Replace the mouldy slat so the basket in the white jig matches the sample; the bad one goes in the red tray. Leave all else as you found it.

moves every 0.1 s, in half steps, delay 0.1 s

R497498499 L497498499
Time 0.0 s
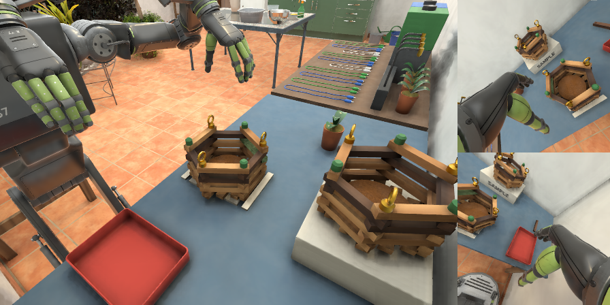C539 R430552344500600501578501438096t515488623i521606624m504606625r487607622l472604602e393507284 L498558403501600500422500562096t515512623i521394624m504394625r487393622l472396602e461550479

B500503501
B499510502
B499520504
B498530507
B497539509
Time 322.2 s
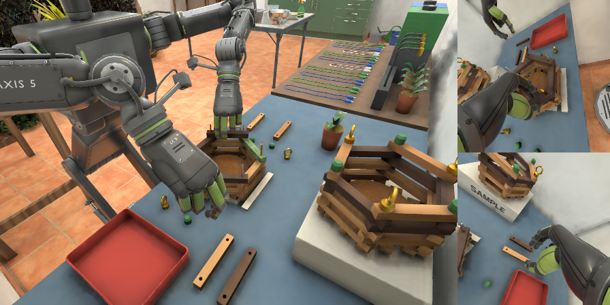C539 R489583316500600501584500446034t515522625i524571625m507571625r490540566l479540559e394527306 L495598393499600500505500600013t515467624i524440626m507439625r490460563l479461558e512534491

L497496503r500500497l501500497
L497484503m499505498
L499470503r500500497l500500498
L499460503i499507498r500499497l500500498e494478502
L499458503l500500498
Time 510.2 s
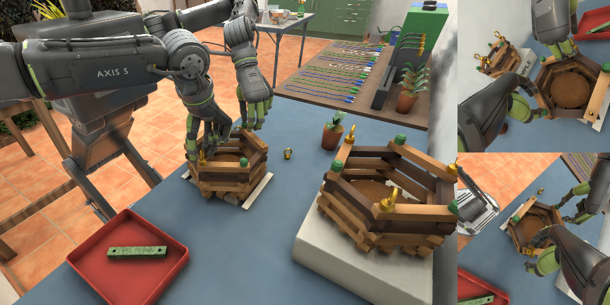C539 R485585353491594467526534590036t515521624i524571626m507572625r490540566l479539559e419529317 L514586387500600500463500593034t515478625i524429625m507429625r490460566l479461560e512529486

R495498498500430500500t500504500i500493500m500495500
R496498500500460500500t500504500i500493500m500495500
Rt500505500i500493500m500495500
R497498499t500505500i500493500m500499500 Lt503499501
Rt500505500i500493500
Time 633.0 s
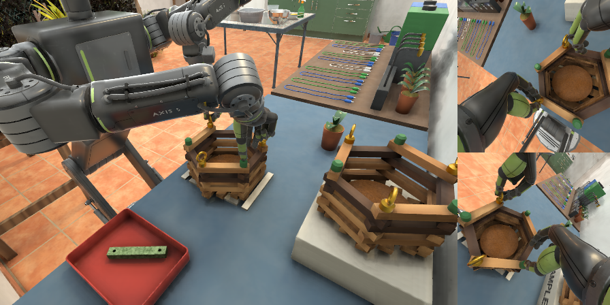C539 R511586358500600499539501592034t515522625i524571626m507572626r490540566l479539560e432544325 L487585394468594488412466466002t515463624i523447626m507445625r490460564l479461558e508516461

Rt500501500 L500498494500588500500i499507497m499505498r500500497
L497498493498602501500t500488496i498508497r500500497l500500498
L495498493499606503500t500486495i498509497m500506497r500500497l500500498e511520532
L493498494499606503500t501485494i498510496m500507496l500500498e509520529
L491498495498606501500r500499497l500499498e510524524
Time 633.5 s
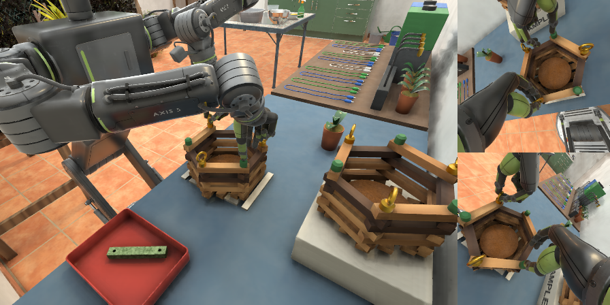C539 R512586358500600499539501592035t516522625i524571626m507572626r490540566l479539560e432544325 L487585394470594517418466546001t516462624i524446626m506445625r490460559l479461554e511521468

L490498496498606501500
L488498496498606501500l500499499
L488498498499606503500
Rt499502500 L487498501501606502500r500499499l500499499
Rt499502499 L488498503501606502500e506524493
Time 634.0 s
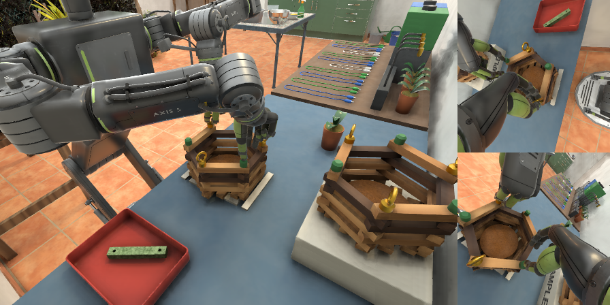C539 R512586358500600499539501592035t516522625i524571626m507572626r490540566l479539560e432544324 L487585393499594534495466594001t515462624i524447625m507445625r490459557l478459552e513530471

L489498505501606502500
L490496506501608502500m499507497r499499499
Rt499502500 L490496508501608502500
L492496507501596502500e501518470
L494496507500576500500e499508477
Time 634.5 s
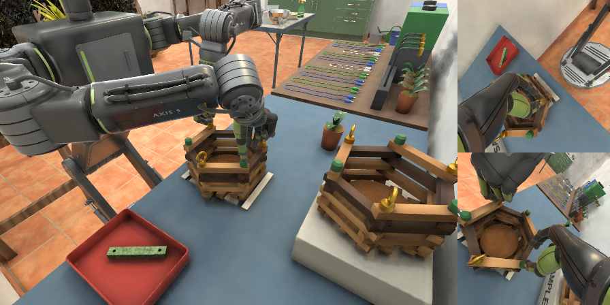C539 R511586358500600499539501592034t516523624i524571626m507572626r490540566l479539560e432544324 L486585393528594519577466555001t515462624i524447625m506445625r490458556l478459551e514536465

L496496506500550500500t501492498i499504499m500503499e499506481
Rt498502501 Lt500499500i500499500m500499500
L497498503502504499500t500502500i500498500m500497500
L499498503t500503500i500496500m500495500
Lt500510499i500487499m500489500r500501502l500501502
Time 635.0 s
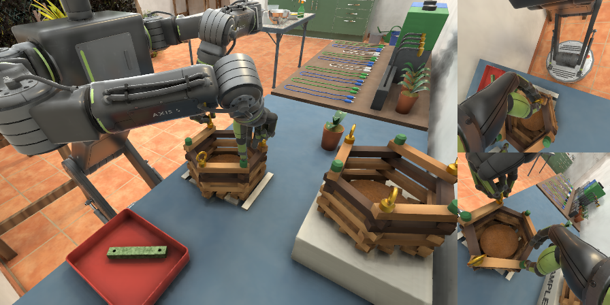C539 R511586358500600499539501592034t515522625i524571626m507572626r490540566l479539560e432544324 L486585394532594510590466529006t514465624i524445626m506444625r490458556l478459551e514537463

Lt501523499i500478499m500479500r500502506l501503503
Rt499502500 Lt500518500i500480500m500482500r500500505l501502505
Lr500500503
Li499496500m500496500r500500502l500500502
Lr500500502l500500502
